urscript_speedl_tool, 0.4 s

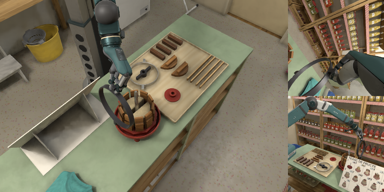R -100 595 433, -36 84 -40, 70 -4 -72, 1, tips 16 35 124, 16 58 125, 7 45 62. Base. Camera 992, 0 83 56, 100 0 0

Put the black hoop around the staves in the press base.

speedl(in_tool([0.046, -0.032, 0.093, 0.05, 0.01, 0.02]), a=5)
rq_move(254)
set_thumb([0.000, 0.000, 0.000])
set_index([0.000, 0.000, 0.000])
set_middle([0.000, 0.000, 0.000])
set_base([0.000, 0.000, 0.000])
